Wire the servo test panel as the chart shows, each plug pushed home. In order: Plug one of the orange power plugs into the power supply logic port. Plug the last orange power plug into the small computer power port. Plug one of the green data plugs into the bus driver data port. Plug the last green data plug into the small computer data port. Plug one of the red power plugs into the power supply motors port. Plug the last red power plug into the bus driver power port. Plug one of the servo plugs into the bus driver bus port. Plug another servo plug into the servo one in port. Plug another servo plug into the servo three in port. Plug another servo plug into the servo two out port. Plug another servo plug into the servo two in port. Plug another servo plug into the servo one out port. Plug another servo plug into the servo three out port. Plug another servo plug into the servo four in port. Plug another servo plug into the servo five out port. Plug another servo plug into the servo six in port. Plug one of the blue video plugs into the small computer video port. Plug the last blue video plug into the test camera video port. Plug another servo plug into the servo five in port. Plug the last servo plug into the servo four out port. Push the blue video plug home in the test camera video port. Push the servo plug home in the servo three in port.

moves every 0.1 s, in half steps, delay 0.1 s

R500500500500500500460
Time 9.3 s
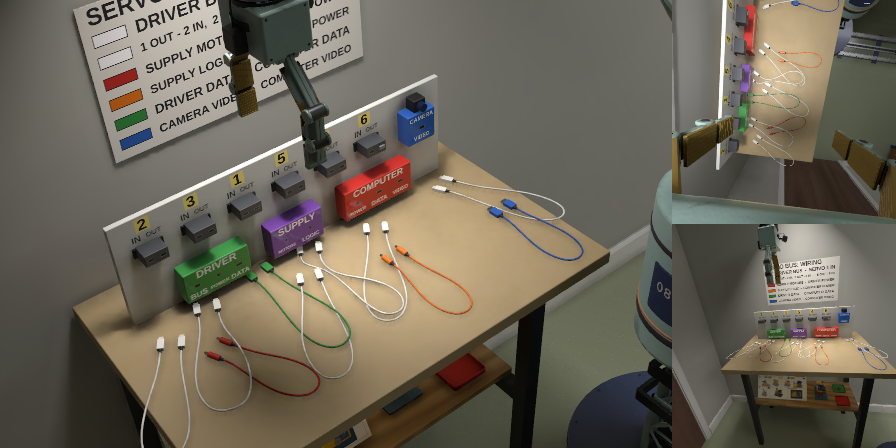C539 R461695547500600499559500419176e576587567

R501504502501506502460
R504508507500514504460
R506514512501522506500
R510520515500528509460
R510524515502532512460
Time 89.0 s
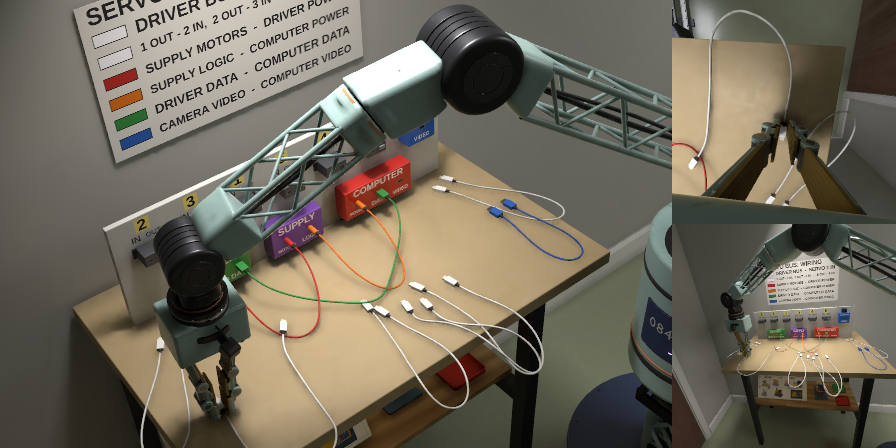C539 R428792501496600506414499449013e531659534

hold
hold
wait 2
R502478499
R504454498
R502426504
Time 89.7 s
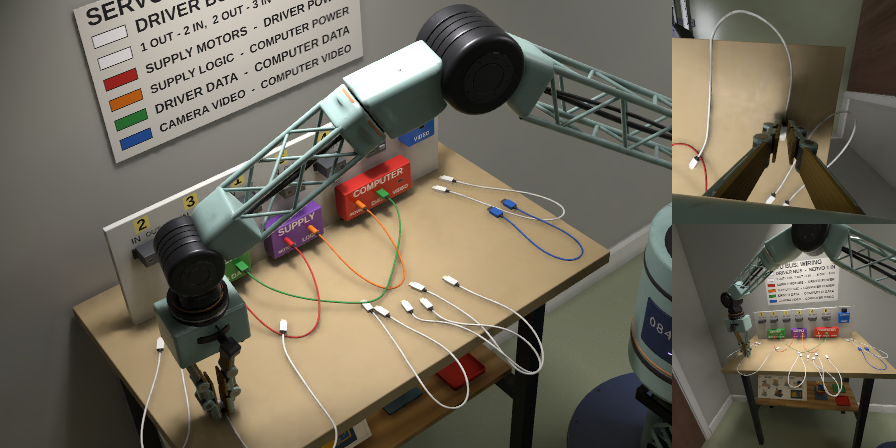C539 R428791501496600506414499449012e531658534

R496416513502498499500
R493414538501496497500
R491428561501496497500
R489456582499496498500
R486480595500496500500
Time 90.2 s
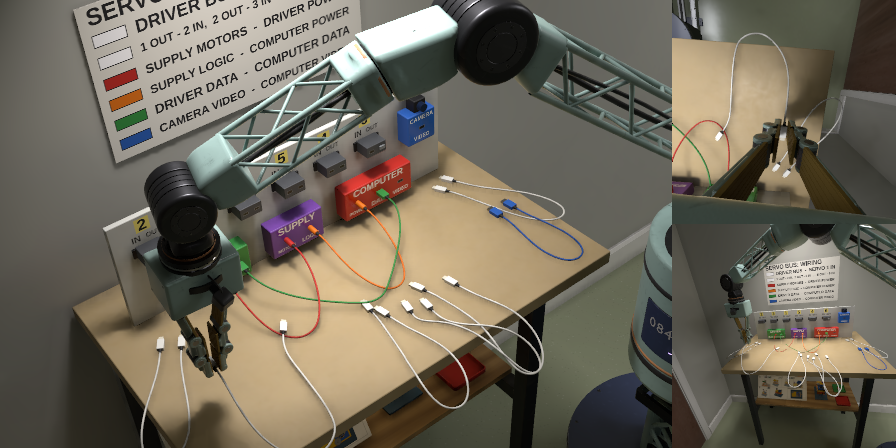C539 R427772507495600506415499447012e536649540

R486496602502496499500
R487500601502496499500
R487500601502496499500
R488502603503496501500
R492516592
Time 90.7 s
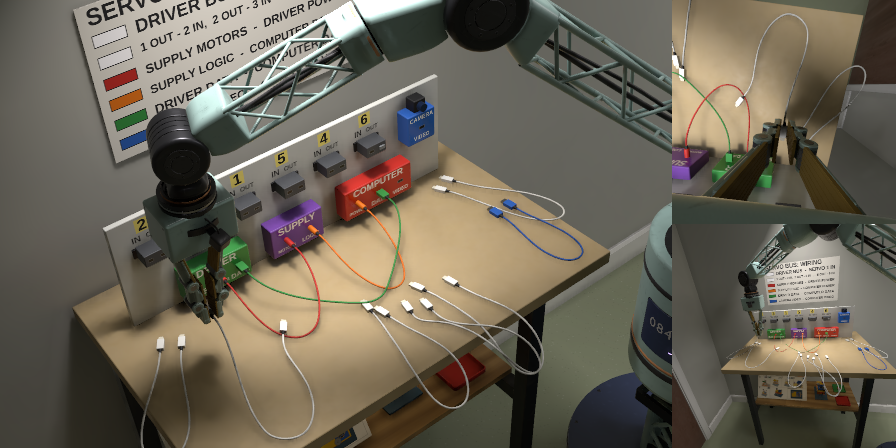C539 R423767536495600505418499443012e535645555

R493534573503498501500
R488542551
R484542538
R481538528
R482530521
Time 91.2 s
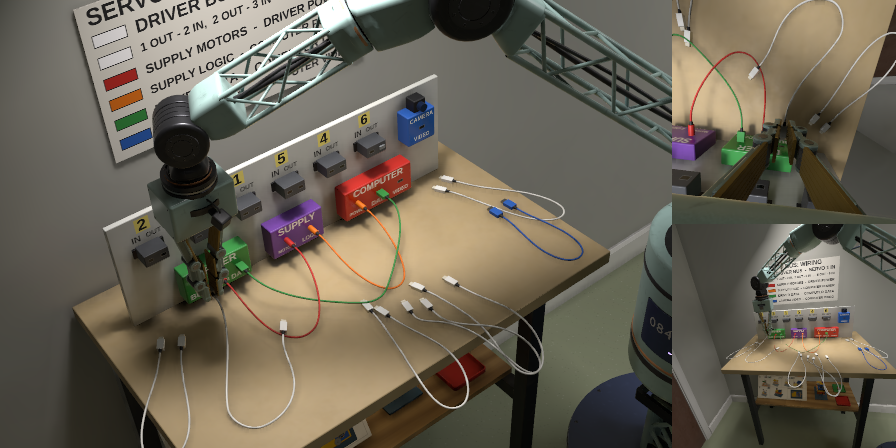C539 R420775554495600505419499441012e532648564

R489514513
hold
hold
hold
hold
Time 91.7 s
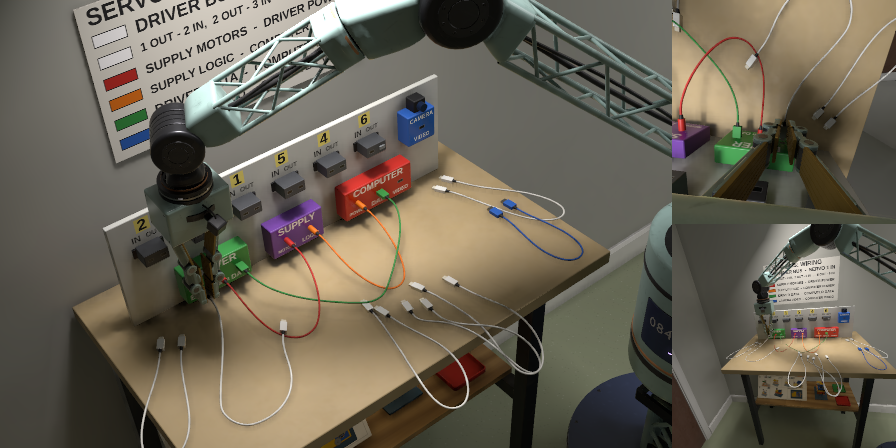C539 R418779557495600506419499442012e529650565

R499500503
R497498504
R497498506
R496500509
R494502510
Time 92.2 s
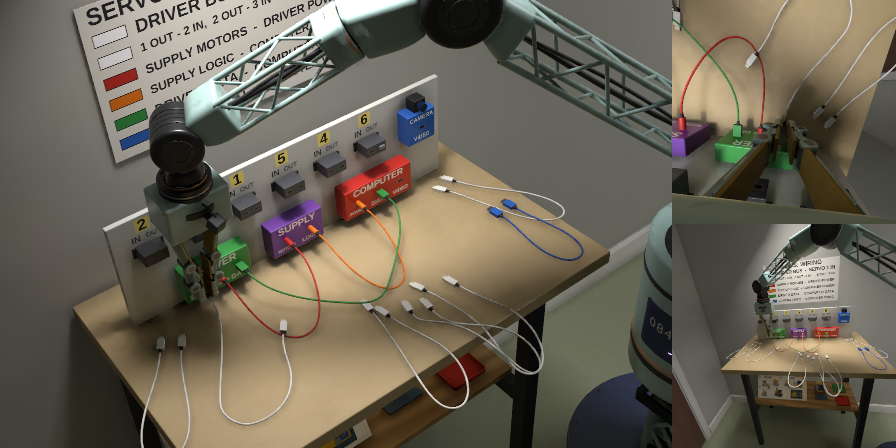C539 R417779558495600506419499442012e529650565

R491502509
R490500512
R490502514
hold
hold
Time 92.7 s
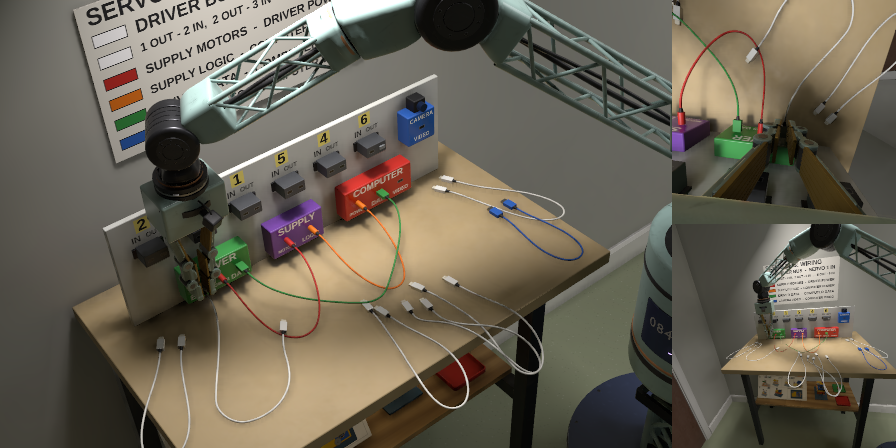C539 R416779560495600506419500441012e528652567

R497502504
R498504501501500502514
R499504503500500500507
R499504503
hold
